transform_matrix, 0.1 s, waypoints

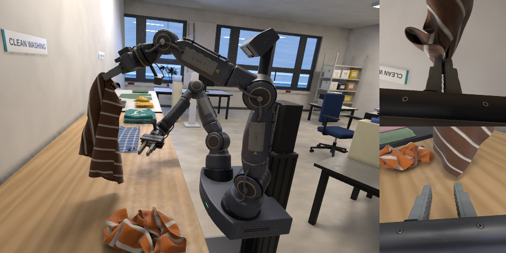R 459 -89 917, 43 87 -26, 90 -44 0, 32. L 575 94 1267, 81 -31 -50, 32 95 -8, 3. Base. Camera 455 839 1318, -21 -94 -28, -98 19 7
right matrix: 0.117 0.897 0.426 0.459 0.230 -0.441 0.867 -0.089 0.966 -0.004 -0.258 0.917; gripper: 0.032
left matrix: -0.498 0.316 0.808 0.575 0.089 0.945 -0.315 0.094 -0.863 -0.085 -0.498 1.267; gripper: 0.003
base: 0.000 0.000 0.000

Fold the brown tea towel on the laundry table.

right matrix: 0.115 0.895 0.431 0.461 0.228 -0.446 0.866 -0.087 0.967 -0.001 -0.255 0.914; gripper: 0.030
left matrix: -0.480 0.453 0.752 0.574 0.162 0.888 -0.431 0.096 -0.862 -0.085 -0.499 1.271; gripper: 0.000
base: 0.000 0.001 0.000
